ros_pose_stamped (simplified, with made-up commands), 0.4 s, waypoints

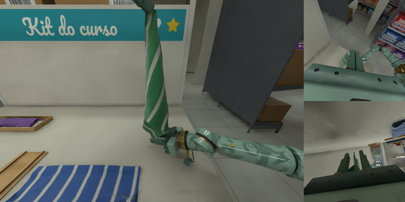R 593 -16 864, 48 77 -41, -85 53 0, 30. L 585 9 1321, 29 -77 -58, -94 -35 0, 2. Base. Head 0 26. Camera 246 0 1220, 90 0 -44, 0 -100 0
right_pose: {position: {x: 0.5928, y: -0.0156, z: 0.8640}, orientation: {x: -0.406, y: 0.734, z: 0.264, w: 0.476}}
right_gripper: {position: 0.0300}
left_pose: {position: {x: 0.5846, y: 0.0094, z: 1.3211}, orientation: {x: 0.728, y: -0.507, z: 0.379, w: 0.263}}
left_gripper: {position: 0.0018}
base: {forward: 0.0000, left: 0.0000, turn_left: 0.000}
head: {pan: -0.001, tilt: 0.452}

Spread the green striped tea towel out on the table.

right_pose: {position: {x: 0.5934, y: -0.0137, z: 0.8663}, orientation: {x: -0.406, y: 0.734, z: 0.263, w: 0.476}}
left_pose: {position: {x: 0.5846, y: 0.0094, z: 1.3212}, orientation: {x: 0.729, y: -0.507, z: 0.379, w: 0.263}}
left_gripper: {position: 0.0003}
base: {forward: 0.0000, left: -0.0002, turn_left: 0.000}
head: {pan: -0.001, tilt: 0.454}
